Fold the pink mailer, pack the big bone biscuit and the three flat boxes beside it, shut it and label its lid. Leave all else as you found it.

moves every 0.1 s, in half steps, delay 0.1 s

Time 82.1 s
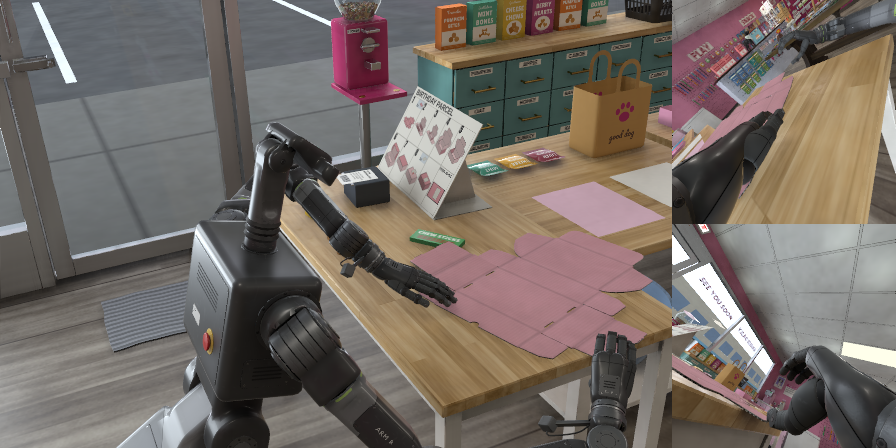C526 R622730559530526592507403525052t515514624i521580625m504580625r488581622l472582609e534744495 L531742621520598494405521525029t556396574i527357596m504347602r483355597l460377585e452679692

R506540492523504492500
R505534496523504492500
R504526499523504492500
R503520516517502494500
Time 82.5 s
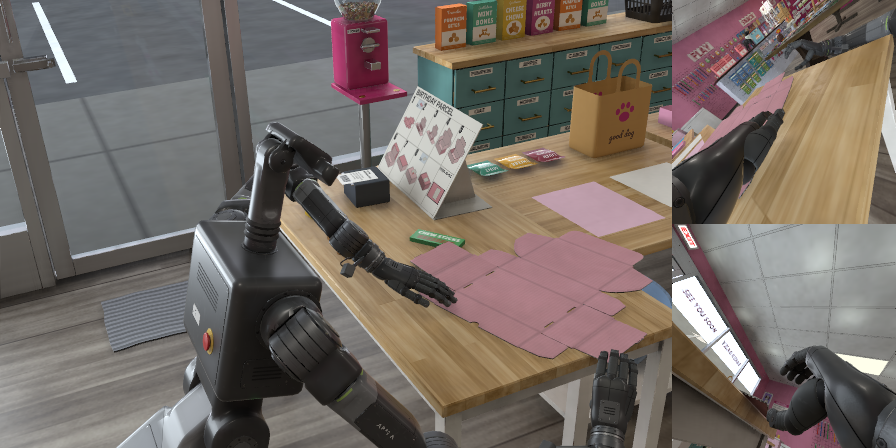C526 R624738557533508594502400508052t515514624i521580625m504580625r488581622l472582609e535745504 L531742621520598494405521525029t556396574i527357596m504347602r483355597l460377585e452679692

R505512540
R508504559
R510502564
R511502556
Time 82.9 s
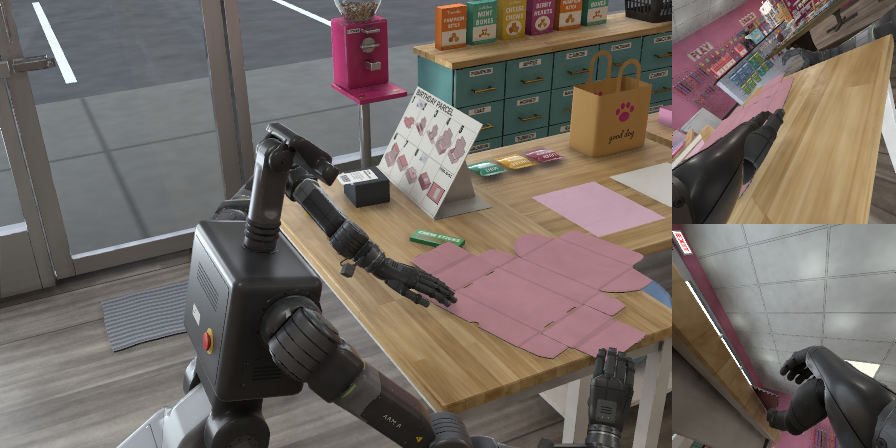C526 R625741566534502594500400502052t515514624i521580625m504580625r488581622l472582609e540741512 L531742621520598494405521525029t556396574i527357596m504347602r483355597l460377585e452679692

R511502538
R508500523
hold
hold
